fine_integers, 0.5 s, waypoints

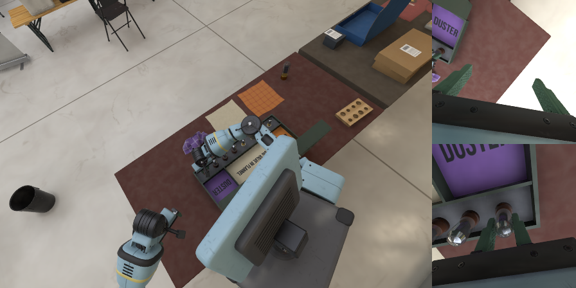R 516 -172 877, 0 0 -100, 35 94 0, 29. L 397 170 1201, 0 0 -100, 0 100 0, 110. Base. Camera 149 88 2036, 31 -34 -89, -84 -54 -9
51600,-17231,87711,-5530,-30925,42,2900,39675,17026,120098,-30,31409,-18,11000,0,0,0

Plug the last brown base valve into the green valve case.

51596,-17238,88011,-5531,-30932,0,2414,39734,17022,120127,-29,31407,-16,11000,4,3,1
